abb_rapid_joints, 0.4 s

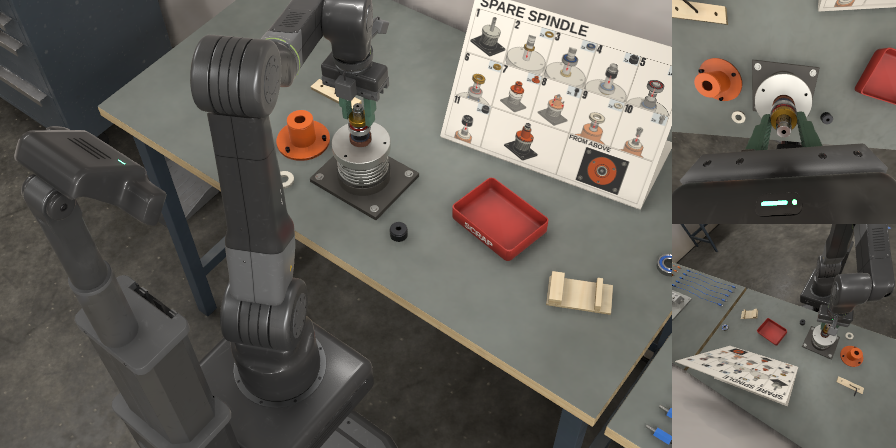R joints -26 19 89 0 72 -164, 464 127 182, -1 -1 -100, 19 -98 1, 37. Torso joints 421. Base. Camera -405 -671 1349, 43 45 -78, 64 -77 -9
MoveAbsJ [-26.4,18.9,89.1,-0.2,72.4,-164.5], vmax, fine, tool0;
g_MoveTo 36.9;
Set_torso [421.0];
Set_base [0.0,0.0,0.0];

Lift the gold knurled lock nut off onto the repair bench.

MoveAbsJ [-26.4,15.9,84.3,0.3,80.1,-158.5], vmax, fine, tool0;
g_MoveTo 27.1;
